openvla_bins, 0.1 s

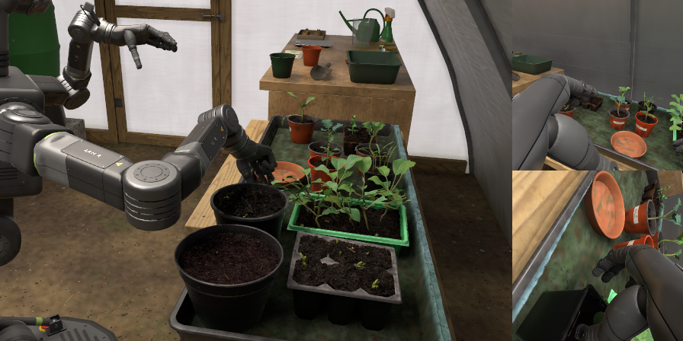R 16 44 1208, 41 90 15, 32 -30 90, 65, tips 15 7 124, 24 87 125, 6 87 125, -10 40 66, -22 39 59. L -278 -323 1354, 64 75 -17, -76 57 -31, 96, tips 15 12 123, 21 -106 124, 4 -106 125, -13 -107 122, -28 -104 102. Camera 617, 2 -91 -41

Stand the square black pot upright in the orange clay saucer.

128 129 129 128 128 128 173 128 128 128 128 128 128 128 128 128 128 128 128 128 128 128 128 128 128 128 128 128 255 128 128 128 128 128 128 128 128 128 128 128 128 128 128 128
